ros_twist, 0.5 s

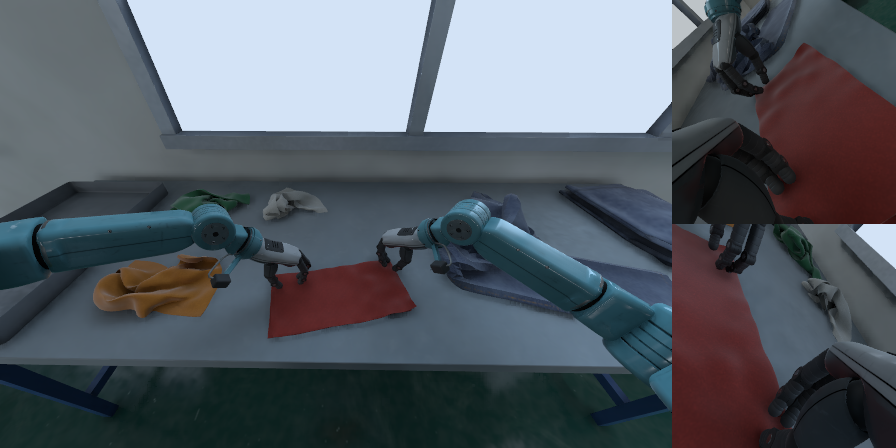R 573 -141 16, 3 3 -100, 64 77 4, 12, tips 15 33 124, 21 60 125, 4 61 125. L 521 111 17, 1 -2 -100, -33 94 -2, 34, tips 15 -22 125, 21 -71 125, 4 -72 126. Base. Head 0 40. Camera 197 0 467, 77 0 -64, 0 -100 0

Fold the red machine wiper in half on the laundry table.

right_twist: {linear: {x: -0.014, y: -0.024, z: 0.023}, angular: {x: 0.00, y: 0.01, z: -0.14}}
right_gripper: {position: 0.002}
right_thumb: {thumb_x: 0.003, thumb_y: 0.016, thumb_z: -0.004}
right_index: {index_x: 0.000, index_y: -0.007, index_z: -0.002}
right_middle: {middle_x: 0.000, middle_y: -0.003, middle_z: -0.001}
left_twist: {linear: {x: -0.002, y: 0.002, z: 0.022}, angular: {x: 0.00, y: 0.00, z: 0.00}}
left_gripper: {position: 0.034}
left_thumb: {thumb_x: 0.000, thumb_y: 0.000, thumb_z: 0.000}
left_index: {index_x: 0.000, index_y: 0.000, index_z: 0.000}
left_middle: {middle_x: 0.000, middle_y: 0.000, middle_z: 0.000}
cmd_vel: {linear: {x: 0.000, y: 0.000}, angular: {z: 0.000}}
head: {pan: 0.00, tilt: 0.00}
